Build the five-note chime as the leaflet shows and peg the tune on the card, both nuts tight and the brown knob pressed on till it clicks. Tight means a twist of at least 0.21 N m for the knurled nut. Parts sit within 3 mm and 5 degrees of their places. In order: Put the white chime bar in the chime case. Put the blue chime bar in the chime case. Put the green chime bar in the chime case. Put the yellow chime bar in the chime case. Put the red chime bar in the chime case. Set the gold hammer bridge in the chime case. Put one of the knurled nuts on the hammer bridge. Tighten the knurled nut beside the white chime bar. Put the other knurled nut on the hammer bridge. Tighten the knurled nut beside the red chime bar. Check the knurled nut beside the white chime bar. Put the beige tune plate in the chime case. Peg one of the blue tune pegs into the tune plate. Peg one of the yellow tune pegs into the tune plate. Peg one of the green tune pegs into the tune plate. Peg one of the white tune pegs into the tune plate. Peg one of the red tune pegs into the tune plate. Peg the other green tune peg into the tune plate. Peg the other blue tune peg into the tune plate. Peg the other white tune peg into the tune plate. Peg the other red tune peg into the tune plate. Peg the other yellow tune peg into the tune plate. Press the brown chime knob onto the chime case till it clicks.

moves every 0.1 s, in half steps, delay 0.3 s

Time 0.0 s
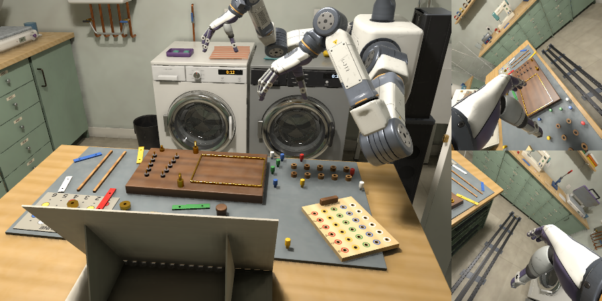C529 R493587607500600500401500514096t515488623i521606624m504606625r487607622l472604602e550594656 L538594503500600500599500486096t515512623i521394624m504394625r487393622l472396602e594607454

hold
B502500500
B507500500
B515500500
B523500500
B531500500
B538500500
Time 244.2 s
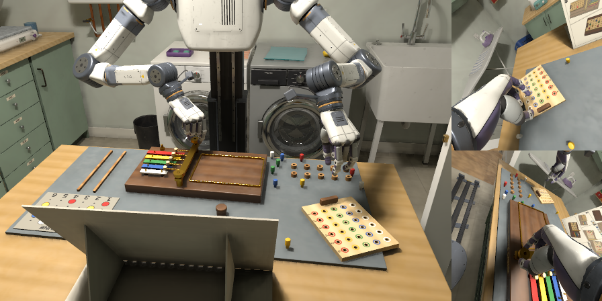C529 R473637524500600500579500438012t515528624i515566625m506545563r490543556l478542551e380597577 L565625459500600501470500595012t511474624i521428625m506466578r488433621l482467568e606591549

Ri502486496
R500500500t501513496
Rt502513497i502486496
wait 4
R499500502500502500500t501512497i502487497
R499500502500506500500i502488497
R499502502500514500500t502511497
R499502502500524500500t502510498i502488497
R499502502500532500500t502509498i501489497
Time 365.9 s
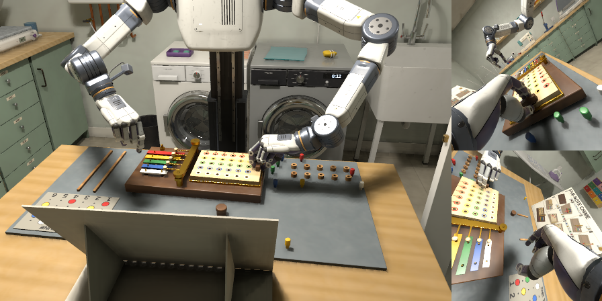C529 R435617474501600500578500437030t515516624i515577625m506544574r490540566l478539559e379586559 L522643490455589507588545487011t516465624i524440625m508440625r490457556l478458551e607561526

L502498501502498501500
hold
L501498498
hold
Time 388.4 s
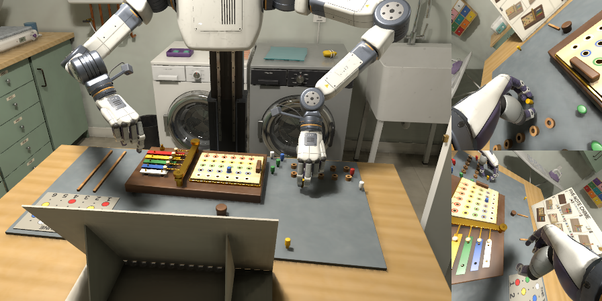C529 R435617474501600500578500437030t515516624i515577625m506544574r490540566l478539559e380586559 L552651482500600500514500599023t515472624i524434626m506434625r490460566l479461560e617552534

Lt500496499i500503499m500502499r500500499l500500499
Lt500501500i500500501m500499500r500500501l500500501
Lt500496500i500502500m500501500r500500499l500500499
Lt501493498i499503499m500503499r500500497l500500497
Lt500498501i500505500m500503501r500500501l500500501
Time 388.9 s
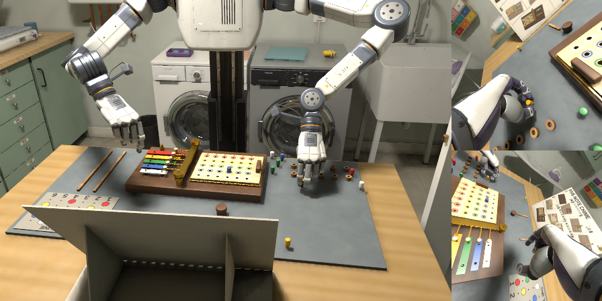C529 R435617474501600500578500437030t515516624i515577625m506544574r490540566l478539559e380586559 L552651482500600500514500599015t515467623i523438625m506436624r490460565l479461559e616552533

L500500500t500500501m500503501
Lt499506502
Li500505500m500504500
Li500505500m500505500
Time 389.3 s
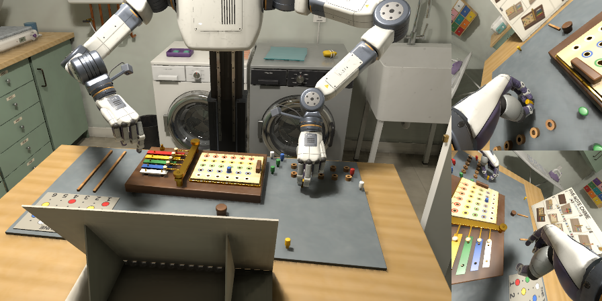C529 R435617474501600500578500437030t515516624i515577625m506544574r490540566l478539559e380586559 L552651482500600500514500599009t516464623i523441625m506439625r490460565l479461558e616552533

Li500505500m500505500
Li500504500m500505500
Lm500505500
Lt501493498i500502499m500501499r500500499l500500499
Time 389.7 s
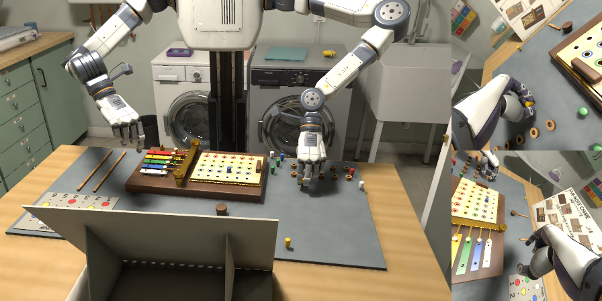C529 R435617474501600500578500437030t515516624i515577625m506544574r490540566l478539559e380586559 L552651482500600500514500599009t515468625i524446626m506443625r490460566l479461560e616552533

Lt501488497i499503498m500501498r500500497l500500498
Lt501485496i499504498m500503498l501500497
Lt500490497m500505497r500500497
Lt500494499i499503499r500500497l501499497
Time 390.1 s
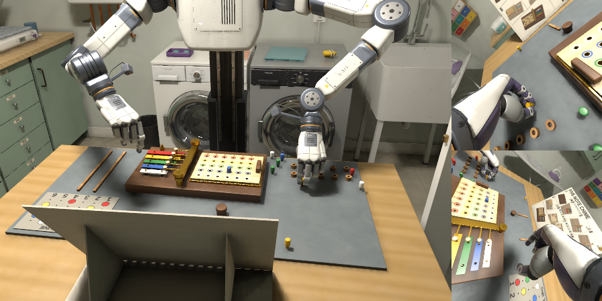C529 R435617474501600500578500437030t515516624i515577625m506544574r490540566l478539559e380586559 L552651482500600500514500599006t515468624i524449625m506445626r490460566l478461560e616552533

Lr500500497
Lr500500497l500500498
Lt500493498m499504498r500500497l500500498
L500496500
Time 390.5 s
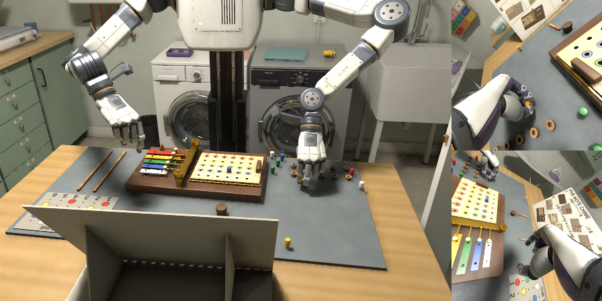C529 R435617474501600500578500437030t515516624i515577625m506544574r490540566l478539559e380586559 L552651482500600500514500599004t515466624i524449625m507444625r490460562l479460556e616552533

L500492500r500499498l500499498
L501486498
L498480499
L498470499m500505498r499499499l500499499e506480502
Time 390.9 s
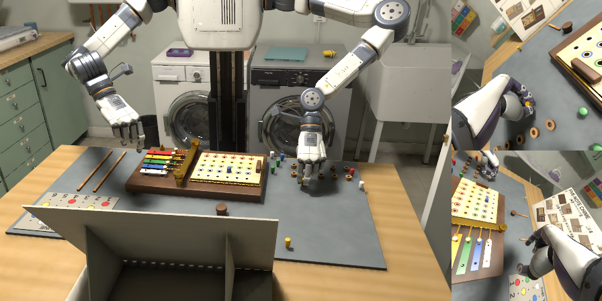C529 R435617474501600500578500437030t515516624i515577625m506544574r490540566l478539559e380586559 L552650482500600500514500599004t515466624i523449625m506444625r490460559l479460554e616552533

L498464499e508476506
L499464502e507480507
L496468502r500499499l500500499e507484507
L494462501e507482505
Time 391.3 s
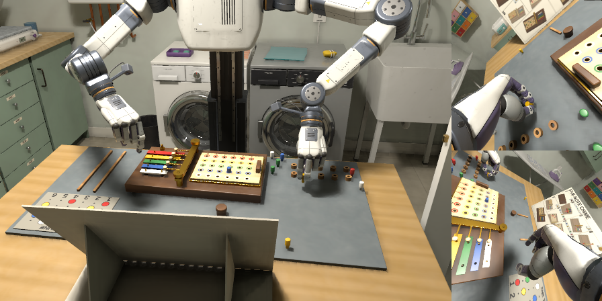C529 R435617474501600500578500437030t515516624i515577625m506544574r490540566l478539559e380586559 L552647482500600499514500599004t515466624i523449625m506444625r490459558l479459552e617549534

L488452499
L474450506
L457454516
L439472528
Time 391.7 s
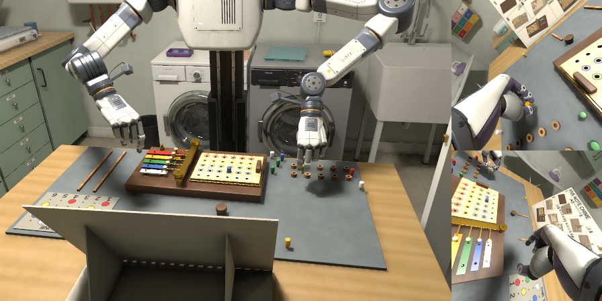C529 R435617474501600500578500437030t515516624i515577625m506544574r490540566l478539559e380586559 L551638482500600499514501599004t515466624i523449625m506444625r490458557l478458551e619545535

L428490533e465510456
L423502534e456514447
L422502531e449520447
L424502532e446522448
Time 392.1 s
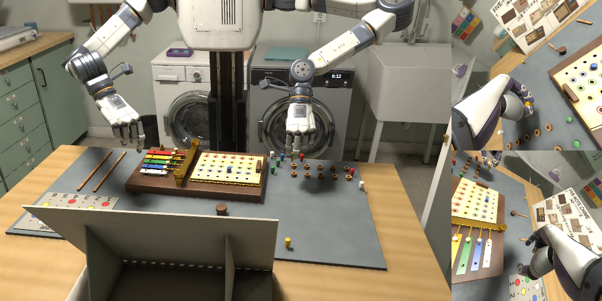C529 R435617474501600500578500437030t515516624i515577625m506544574r490540566l478539559e379586559 L542630486500600499514500599004t515466624i523449625m506444625r490458557l478458551e618543533

L423502534e442524450
L425504533e438524452
L428506530e436526455
L437518527e440532463
